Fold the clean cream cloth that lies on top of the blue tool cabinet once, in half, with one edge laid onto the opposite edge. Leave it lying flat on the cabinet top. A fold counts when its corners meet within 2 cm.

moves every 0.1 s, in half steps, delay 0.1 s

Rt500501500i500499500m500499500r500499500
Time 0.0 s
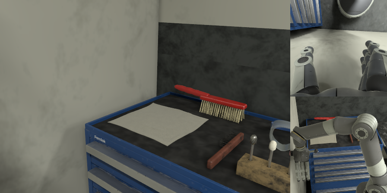C519 R394541376500600500435500424152t500408676i530590678m500590678r470590678e426431292

R516500496t500509500i500491500m500491500r500491500
R541500490t500512500i500488500m500488500r500488500
R567498488500512500500t500511499i500489499m500489499r500489499
R584498488500534500500t500508499i500490499m500490499r500490499
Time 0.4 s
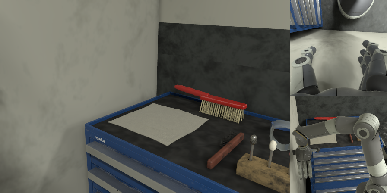C519 R400542375500600500434500425139t500417677i530580679m500580679r470580679e427431290

R588500492500558500500t500507500i500489500m500489500r500489500
R589502499500582500500t500506500i500488500m500488500r500488500
R588502509499594501500t500507500i500488500m500488500r500488500
R588504518499596501500t500507499i500488500m500488500r500488500
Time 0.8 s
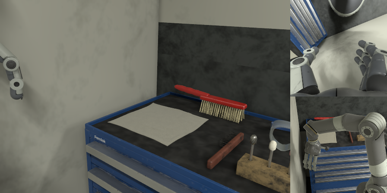C519 R419542374499600500406500466117t500426676i530566678m500566678r470566678e431429286

R585504526499596499500t500508499i500488500m500488500r500488500
R582504534499596499500t500509499i500488500m500488500r500488500
R579504540500596500500t500510500i500489500m500489500r500489500
R578506544501596499500t500511500i500495500m500495500r500495500
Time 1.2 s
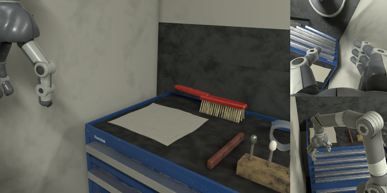C519 R438542380499600500408499539093t500435676i530551678m500551678r470551678e433430290

R576506546501596499500t500511500i500496500m500496500r500496500
R573508549501596499500t500511500
R572508550501596499500t500504500i500499500m500499500r500499500
R572508553503596500500t500503500i500496500m500496500r500496500
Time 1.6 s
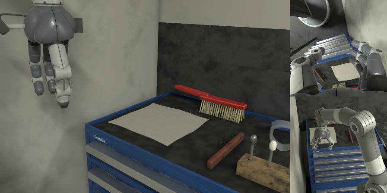C519 R455544391500600500459500591077t500447676i530547678m500547678r470547678e434434301

R572508553503596500500t500504500i500499500m500499500r500499500
R572508553501596499500t500505500
R569510553501596499500t500505500i500498500m500498500r500498500
R569512553503596500500t500510499i500495499m500495499r500495499
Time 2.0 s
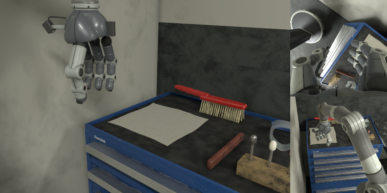C519 R471546402501600500532499595072t500450676i530545678m500545678r470545678e434442314

R570516551503596500500t500501500i500501500m500501500r500501500
R572518553501596499500i500502500m500502500r500502500
R568524554501596499500
R565528554501596499500
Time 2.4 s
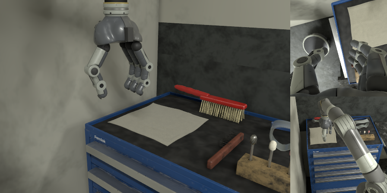C519 R486549414501600500588499548068t500453676i530545678m500545678r470545678e436454329

R563534553501596499500
R562540551503596497500
R556542548503590497500
R548540543503580500500
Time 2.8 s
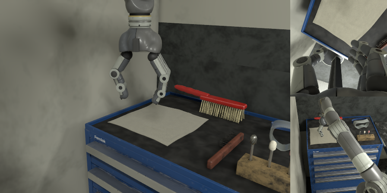C519 R500557426502600498597498476069t500452676i530545678m500545678r470545678e443473344

R542538537503564500500
R538534533501548499500
R524524524501530499500
R510510510503512500500
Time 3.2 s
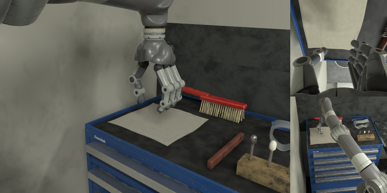C519 R508565433502600497577497436069t500452676i530545678m500545678r470545678e454491351

hold
hold
R500504500
R503528500
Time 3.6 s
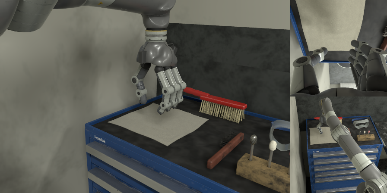C519 R509566434501600498575498434069t500452676i530545678m500545678r470545678e456494351

R504550501
R504562501501498499500
R506560503
R501534501
